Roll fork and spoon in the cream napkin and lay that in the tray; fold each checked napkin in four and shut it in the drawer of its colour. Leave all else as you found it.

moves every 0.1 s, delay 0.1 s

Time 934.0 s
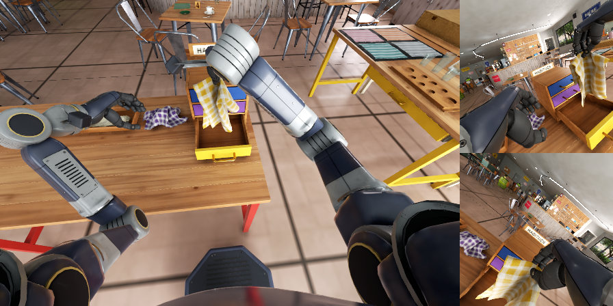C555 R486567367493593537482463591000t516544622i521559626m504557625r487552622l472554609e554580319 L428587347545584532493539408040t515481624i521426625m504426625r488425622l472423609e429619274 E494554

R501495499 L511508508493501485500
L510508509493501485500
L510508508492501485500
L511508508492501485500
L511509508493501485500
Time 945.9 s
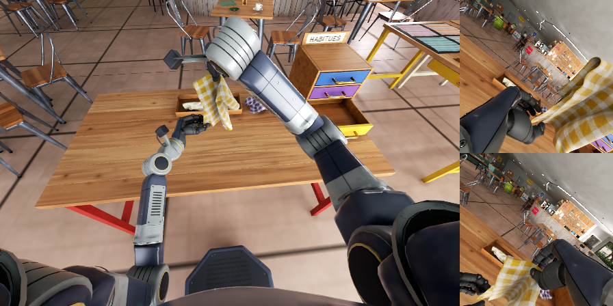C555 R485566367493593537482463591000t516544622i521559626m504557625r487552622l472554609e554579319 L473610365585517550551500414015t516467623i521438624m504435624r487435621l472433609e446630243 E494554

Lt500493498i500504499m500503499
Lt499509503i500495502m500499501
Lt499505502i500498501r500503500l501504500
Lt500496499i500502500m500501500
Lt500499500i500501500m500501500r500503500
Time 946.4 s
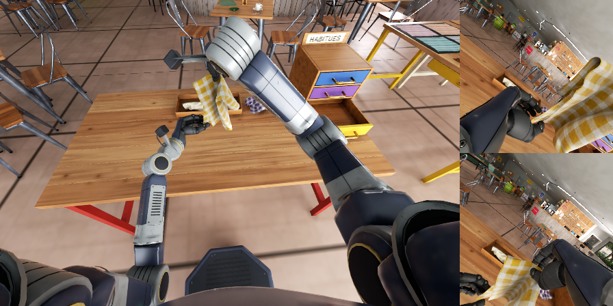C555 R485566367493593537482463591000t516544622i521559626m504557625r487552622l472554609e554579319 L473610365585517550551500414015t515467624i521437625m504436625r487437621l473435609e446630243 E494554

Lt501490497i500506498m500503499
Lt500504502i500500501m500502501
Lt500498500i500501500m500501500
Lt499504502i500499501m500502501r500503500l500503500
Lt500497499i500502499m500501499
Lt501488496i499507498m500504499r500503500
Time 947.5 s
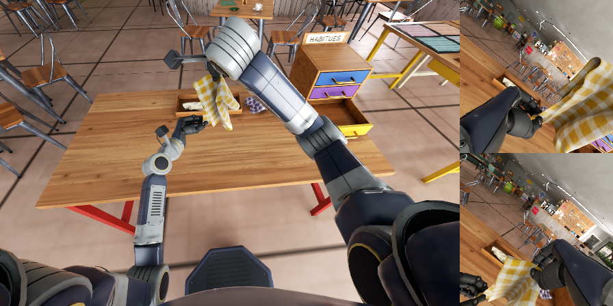C555 R485566367493593537482463591000t516544622i521559626m504557625r487552622l472554609e554579319 L473610365585517550551500414002t515460623i521443625m504442625r487443621l472440609e446630243 E494554

Lt500497501i500506500m500505500r500505500l500505500
Lt500495500i500505500m500506500r500505500l500505500
Lt500494500i500506500m500506500r500505500l500505500
Lt500493499i500507498m500506499r500505500l500505500
Li500505499m500502499
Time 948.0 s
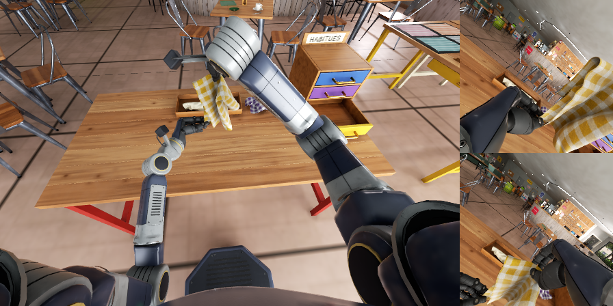C555 R485566367493593537482463591000t516544622i521559626m504557625r487552622l472554609e554579319 L473610365585517550551500414000t515460626i521447626m504449626r487451622l472449609e446630243 E494554

Lt501484494i499510496m500505497
Lt503473488i498515494m501508496
Lt504465483i498520491m501510495
hold
hold
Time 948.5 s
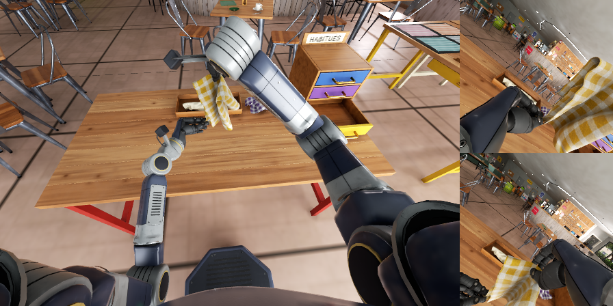C555 R485566367493593537482463591000t516544622i521559626m504557625r487552622l472554609e554579319 L473610365585517550551500414000t514458625i519448626m505451626r487453622l472451609e446630243 E494554

hold
Lm500509495
hold
Lt505469484
hold
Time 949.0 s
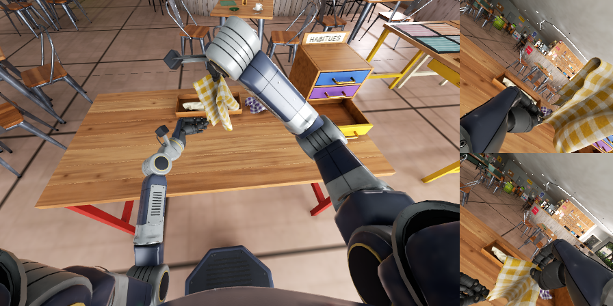C555 R485566367493593537482463591000t516544622i521559626m504557625r487552622l472554609e554579319 L473610365585517550551500414000t513455624i520447626m503452625r487453622l472451609e446630243 E494554

Li499521491
hold
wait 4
R500501499 L496497498501501502500
R500504499 L491494497501502504500
R500505499 L488491497501503505500
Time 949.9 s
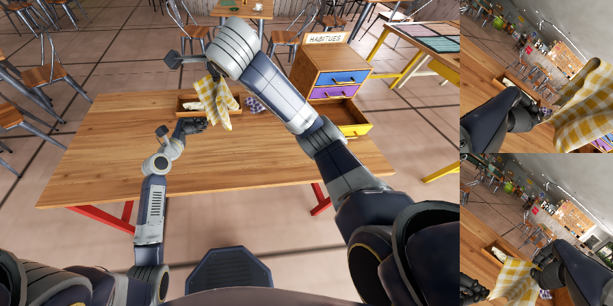C555 R485567367493593537482463591000t516544622i521559626m504557625r487552622l472554609e554580319 L472609364585519550550501414000t514455624i522448626m503453625r487453622l472451609e446630243 E494554

R499505499 L486491497501504506500
R499506499 L484490496501504507500
R499507498 L483489496501504507500
R500507498 L483488496501504507500
R500508499 L483488497501504507500
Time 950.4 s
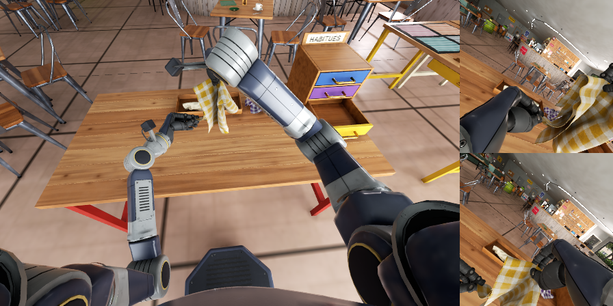C555 R485571367493593537482463591000t516544622i521559626m504557625r487552622l472554609e554583318 L463605363585528544544508410000t514454624i522448626m503452625r487453622l472451609e446629249 E494554

R499509499 L485487497501504508500
R499509499 L487487497501504508500
R500509499 L490487497501503508500t505471485
R501509499 L493487498502502508500
R501510499 L496486498502502508500
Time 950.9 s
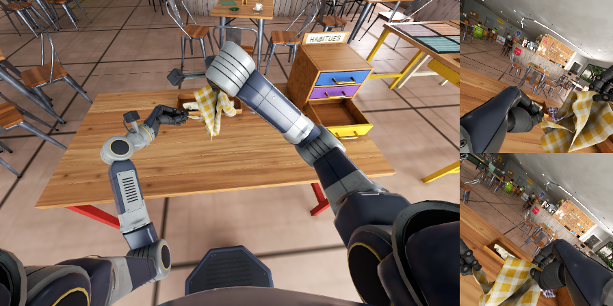C555 R485576367493593537482463591000t516544622i521559626m504557625r487552622l472554609e555586316 L456598361583540539536516408000t514453624i522448626m503452625r487453622l472451609e445627257 E494554

R500512499 L497485498502502508500
R500515499 L498484498503502508500
R501516499 L498483499503502509500
R501517499e507510494 L498482499504502509500
R500518499e507510493 L498481498504502509500
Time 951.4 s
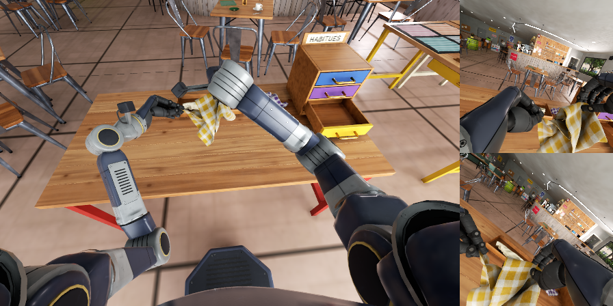C555 R485584367493593537482463591000t516544622i521559626m504557625r487552622l472554609e557592313 L454590361577551539529526408000t514453624i522448626m503452625r487453622l472451609e443625264 E494554

R500518498e505511492 L499481498504502509500
R500517498e504511493 L500482499504501509500
R500516499e504511493 L500483499504501509500
R500515499e504509494 L500483498504502509500
R501511499 L500484498504501508500
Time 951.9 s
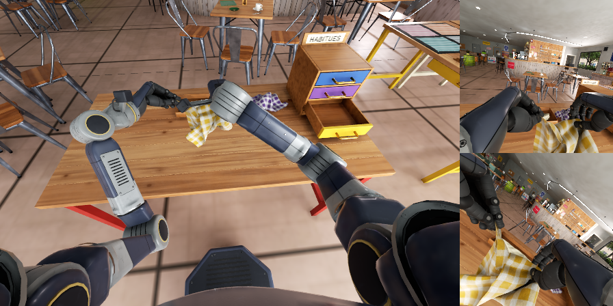C555 R484594367493593537482463591000t516544622i521559626m504557625r487552622l472554609e559597309 L453582361569560541521537410000t514452623i522448626m503451625r487453622l472451609e441621272 E494554

R501509499m501492497 L501486498504501508500
R501506499t501516493i499486495m501494498r500501500l500502500 L501487499504501507500
R501504499t500501499i500495498m500500499r500506500l500506501 L501489499504500506500
R501503499t499487502i500504499m500507500r501508499l500509500 L501490499503500506500
R501503499t499488502i500501499m500504500r500507500 L501491498503500506500
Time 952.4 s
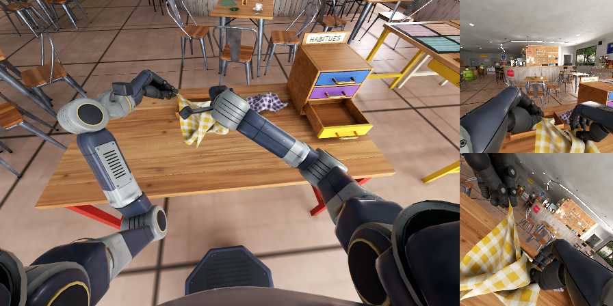C555 R485598367493593537482463591000t516543622i521558625m504558625r487556622l472558609e560599308 L453575361561566544515545412000t513452623i522449626m503451625r487453622l472451609e440619276 E494554

R501503499t499480502i500512500m500511501r500512500l500509500 L500491498503500505500
R502502499t499493501i500504501m500503501r500506500l500505500 L501491498503500505500
R503501499t500489500i500511500m500510500r500511500l500511500 L501490499504500505500
R503500499t500493500i500508500m500508500r500509500l500510500 L501490499504500505500
R505500498500499501500 L501488498504500505500
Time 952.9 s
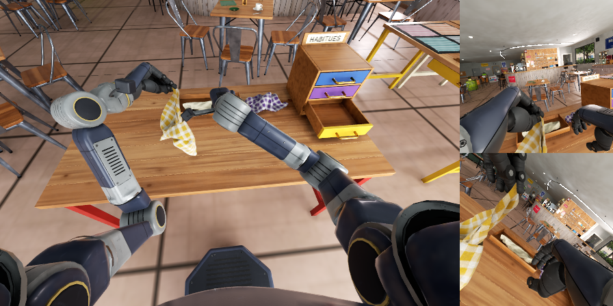C555 R486599367493593537482463591030t515524624i521569625m504569626r487569621l472571609e561600307 L453570361554569548510552415000t513452623i522449626m503451625r487453622l472451609e439617279 E494554

R507499498500499502500 L502486498504500506500
R511499497500499504500 L503483498505500506500
R514499497500499505500 L503481498506500505500
R518498496500499507500 L504480498506499505500
R520498495500499508500 L505479499506499505500t505473486
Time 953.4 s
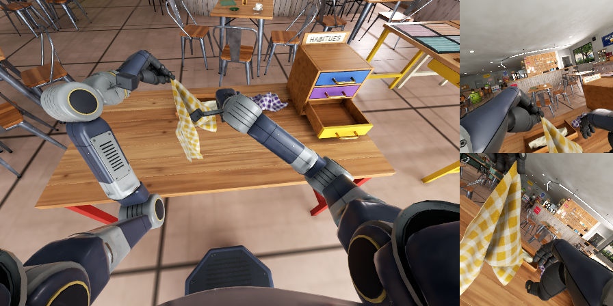C555 R491599366486592536483462591039t515520624i521574625m504574626r487575621l472577609e567605301 L454562361547570555504560420000t513452623i522449626m502450626r487453622l472451609e438613284 E494554

R522498495500498508500e519512480 L506477498507499505500
R523498494500498509500e519512478 L505477498507499505500
R524498494500498509500 L505477498506498505500
R524498494500498509500 L505478499506498505500
R523498494500498509500 L505479499506499505500
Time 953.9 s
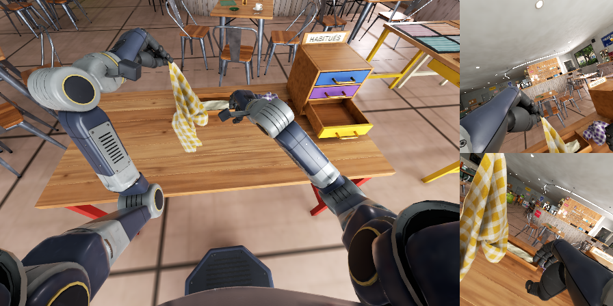C555 R502598364470589536487459590039t515520624i521574625m504574626r487575621l472577609e576612288 L456550361538567564500569428000t513451623i522449626m502450626r487453622l472451609e438608290 E494554

R521498494500498509500 L504480498506499504500
R519498495500498508500 L504482498505499503500
R517498495500499507500 L503484498505499503500
R513499496500499505500 L502487499504499503500
R509499497500499504500 L501491499503500502500
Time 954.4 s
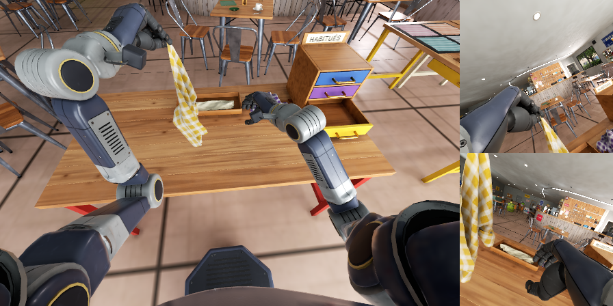C555 R512597362456583534490457590039t515520624i521574625m504574626r487575621l472577609e579618276 L458540361532563571496576435000t513451623i522449626m502449626r487453622l472451609e438603294 E494554

R505499498 L501495499501500501500
hold
hold
hold
hold
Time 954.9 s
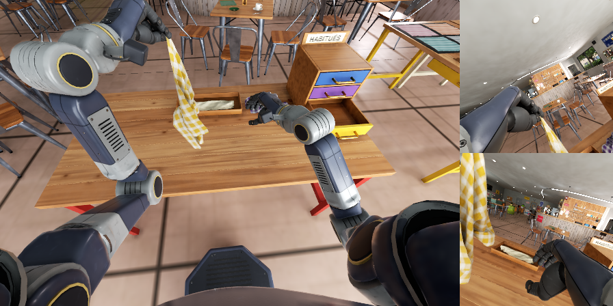C555 R514597361454582534491457590039t515520624i521574625m504574626r487575621l472577609e579618275 L458538361531562572495576436000t513451623i522449626m502450626r487453622l472451609e438603295 E494554

hold
R499500499
hold
hold
hold
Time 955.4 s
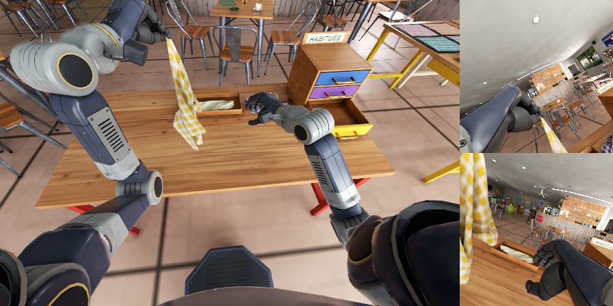C555 R514597361454582534491457590039t515520624i521574625m504574626r487575621l472577609e579618275 L458538361531562572495576436000t513451623i522449626m502450626r487453622l472451609e438603295 E494554

hold
hold
hold
hold
hold
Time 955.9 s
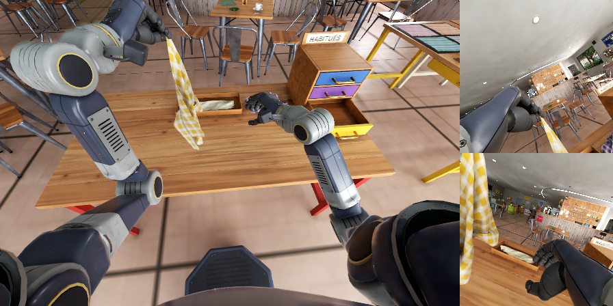C555 R514597361454582534491457590039t515520624i521574625m504574626r487575621l472577609e579618275 L458538361531562572495576436000t513451623i522449626m502450626r487453622l472451609e438603295 E494554

hold
hold
hold
hold
hold
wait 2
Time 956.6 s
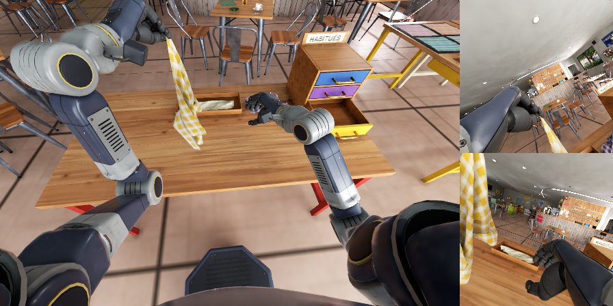C555 R514597361454582534491457590039t515520624i521574625m504574626r487575621l472577609e579618275 L458538361531562572495576436000t513451623i522449626m502450626r487453622l472451609e438603295 E494554

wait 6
R499499498r500499500
R496500497498500504500
R493501495497500508500t500501500i500499500m500499500l500499500
R492502495496500510500e495505493
R491502494496500512500i500501500r500499500e494505491
R490503493495501513500i500499500m500499500
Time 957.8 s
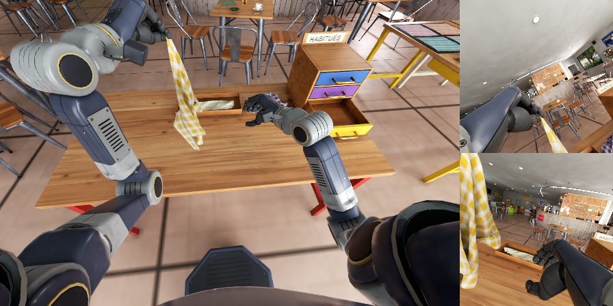C555 R511597360444577530496461592038t515520624i521573625m504574626r487574621l472576609e576620272 L458538361531562572495576436000t513451623i522449626m502450626r487453622l472451609e438603295 E494554

R489504492494501515500i500501500l500499500
R488504492494500516500t500505499i500498500m500498499
R488505492494500517500t500501500m500499500r500499500l500499500
R487504491494501517500t500504500m500499500
R486504491493501517500t500499500i500499500r500499500l500499500
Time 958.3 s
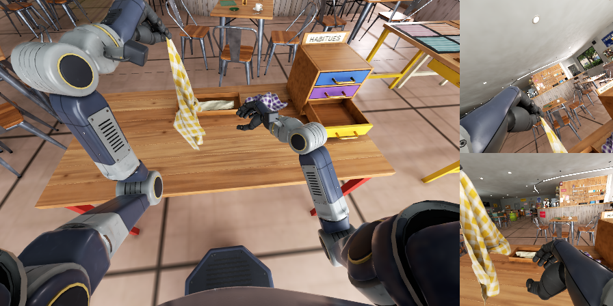C555 R504599356424561523506472596034t515523624i521572625m504572625r487573621l472575609e568626262 L458539361531562572495576436000t513451623i522449626m502450626r487453622l472451609e438603295 E494554

R485504491493500517500i500499500
R485505491494500517500t500499500i500501500r500499500l500499500
R485505491494500516500i500499500m500499500l500499500
R485505492494500515500t500499500i500501500m500499500r500499500l500499500
R485504492495501514500t500504500i500498500
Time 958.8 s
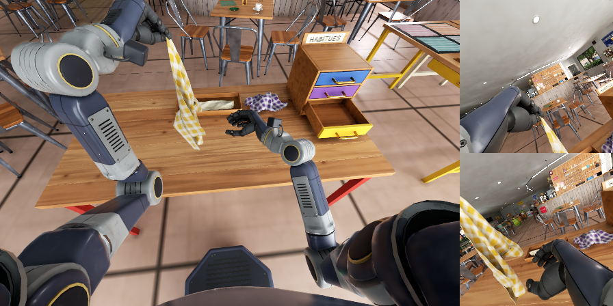C555 R495601351409537517513488598034t515523624i521572625m504571625r487572621l473574609e558629252 L458538361531562572495576436000t513451623i522449626m502450626r487453622l472451609e438603295 E494554

R486504492495501512500t500501500i500498500m500499500r500499500l500499500
R486504493496500510500t500504500
R487504494497500508500t500500501m500499500r500499500l500499500
R488503495498500506500t500503500l500499500
R489502496499500504500t500500499i500501500r500499500l500499500
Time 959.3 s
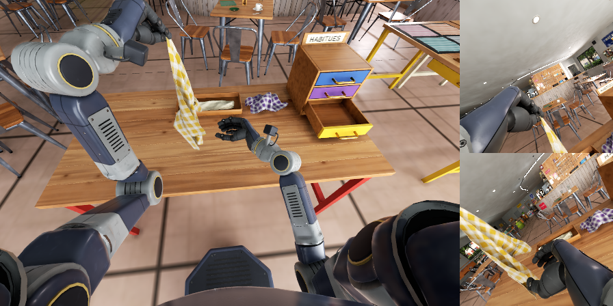C555 R487603348403519516516499599030t515525625i521570625m504570625r487570621l473573609e552630246 L458538361531562572495576436000t513451623i522449626m502450626r487453622l472451609e438603295 E494554

R490502498t500500499i500499500m500499500l500499500
R490502499i500501500m500501500r500499500l500499500
R490501499t500504500i500498500m500499500l500499500
R490501500500500500500t500500501r500499500l500499500
R491501501t500503500i500498500m500498500
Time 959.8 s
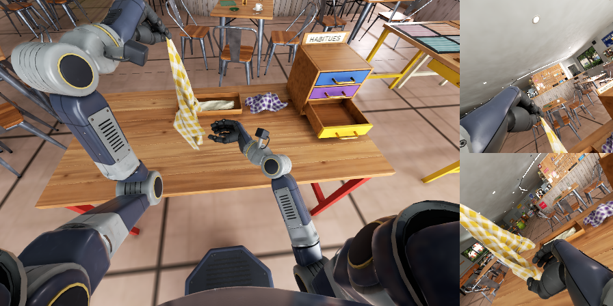C555 R481604347403517515515500599027t515527624i521569625m504569625r487569621l473571609e553630247 L458539361531562572495576436000t513451623i522449626m502450626r487453622l472451609e438603295 E494554

R492500501t500499500i500498500r500499500l500499500
R494500501m500499500 Lm503511494
R496500500
R497500499
R499500499
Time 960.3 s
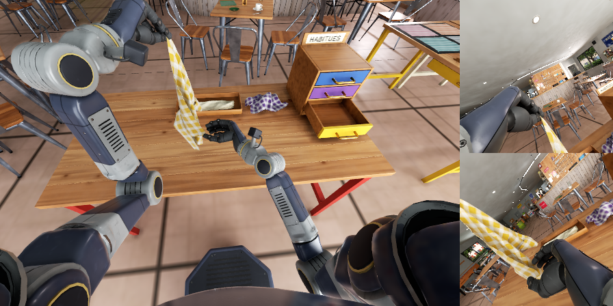C555 R478604348403517515515500599025t515527624i521567625m504568625r488568621l473570609e555630250 L458538361531562572495576436000t515451623i523449626m506448627r487453622l472451609e438603295 E494554

hold
hold
hold
hold
R501499499
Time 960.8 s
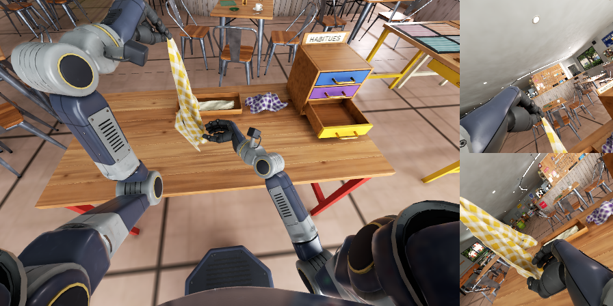C555 R478604348403517515515500599026t515527624i521567625m504568625r488568621l473570609e555630250 L458539361531562572495576436000t514451623i523449626m507448627r487453622l472451609e438603295 E494554

hold
hold
hold
hold
hold
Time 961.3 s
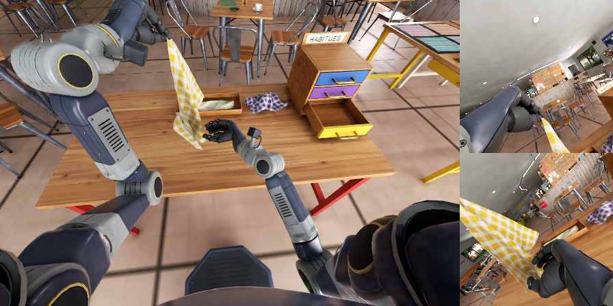C555 R478604348403517515516500599026t515527624i521567625m504568625r488568621l473570609e555630250 L458539361531562572495576436000t514452623i523449626m507448627r487453622l472451609e438603295 E494554

hold
hold
hold
hold
hold
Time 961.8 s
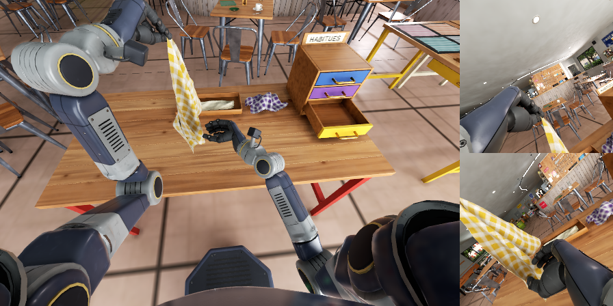C555 R478604348403517515516500599026t515527624i521567625m504568625r488568621l473570609e555630250 L458538361531562572495576436000t514452623i523449626m507448627r487453622l472451609e438603295 E494554

hold
hold
hold
hold
hold
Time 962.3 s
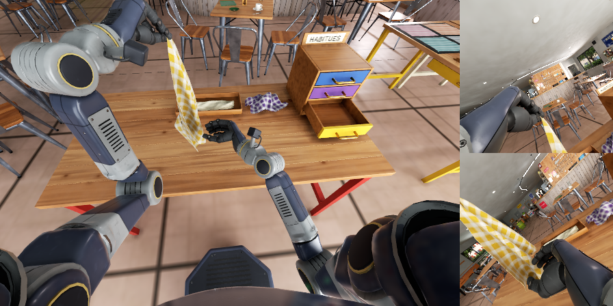C555 R478604348403517515516500599026t515527624i521567625m504568625r488568621l473570609e555630250 L458538361531562572495576436000t514452623i523450626m507448627r487453622l472451609e438603295 E494554

hold
hold
hold
hold
hold
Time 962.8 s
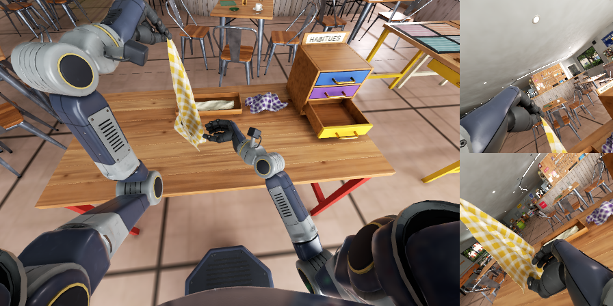C555 R478604348403517515516500599026t515527624i521567625m504568625r488568621l473570609e555630250 L458539361531562572495576436000t514452623i523450626m507448627r487453622l472451609e438603295 E494554

hold
hold
hold
hold
hold
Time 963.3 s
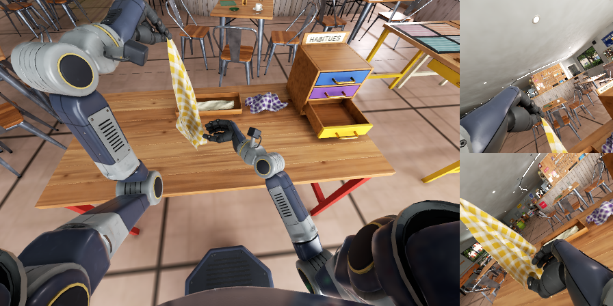C555 R478604348403517515516500599026t515527624i521567625m504568625r488568621l473570609e555630250 L458538361531562572495576436000t514452623i523450626m507448627r487453622l472451609e438603295 E494554

hold
hold
hold
hold
hold
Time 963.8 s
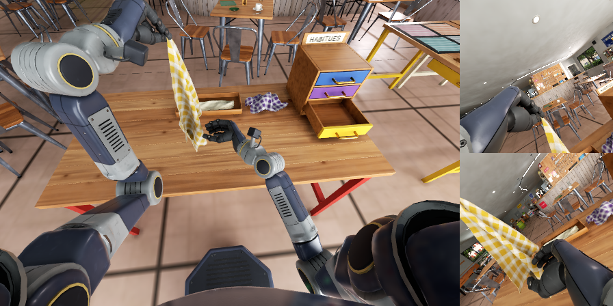C555 R478604348403517515516500599026t515527624i521567625m504568625r488568621l473570609e555630250 L458539361531562572495576436000t514452623i523450626m507447627r487453622l472451609e438603295 E494554

hold
R501500499
hold
hold
hold
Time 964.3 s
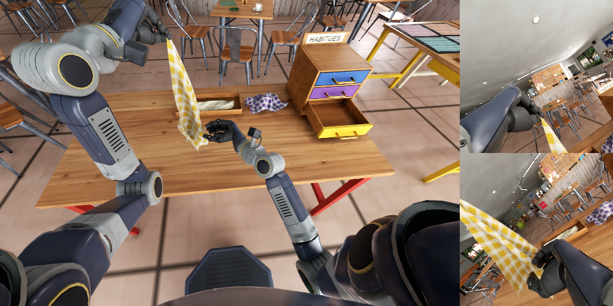C555 R478605348403517515516500599026t515527624i521567625m504568625r488568621l473570609e555630250 L458539361531562572495576436000t514452624i523450625m507447627r487453622l472451609e438603295 E494554

hold
hold
hold
hold
hold
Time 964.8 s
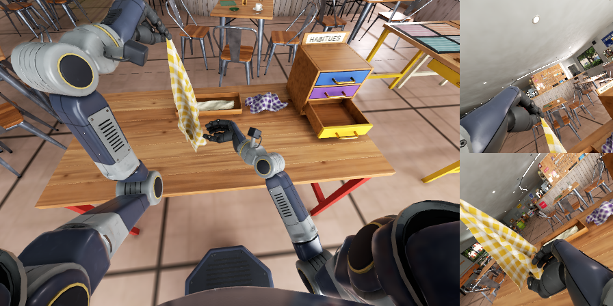C555 R478605348403517515516500599026t515527624i521567625m504568625r488568621l473570609e555630250 L458539361531562572495576436000t513452624i522451625m507447627r487453622l472451609e438603295 E494554

hold
hold
hold
hold
hold
